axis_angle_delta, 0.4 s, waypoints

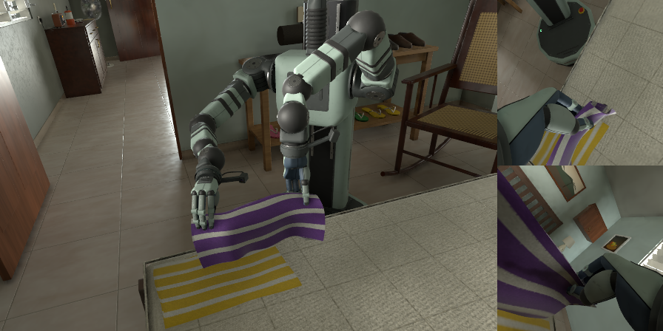R 723 -18 170, 61 30 -73, 67 30 68, 1, tips 12 27 104, 18 42 105, 3 39 106, -11 40 103. L 558 144 169, 54 40 -74, 61 42 67, 1, tips 13 -29 106, 18 -44 106, 3 -41 106, -12 -41 103. Camera 1214 375 636, -77 -44 -47, -47 88 -7

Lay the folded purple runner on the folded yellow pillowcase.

right position: 7.1 -5.4 -3.2; rotation: 0.14 -0.59 -0.80 2.4; gripper: 0.0; thumb: 0.6 4.0 -2.4; index: -0.3 -2.5 -1.5; middle: 0.3 -1.4 -0.9; ring: 0.1 -0.2 -0.1
left position: 7.0 -5.3 -3.1; rotation: 0.16 -0.45 -0.88 3.8; gripper: 0.0; thumb: 0.6 -4.5 -2.9; index: -0.3 2.8 -1.6; middle: 0.2 1.4 -0.9; ring: 0.1 0.2 -0.1
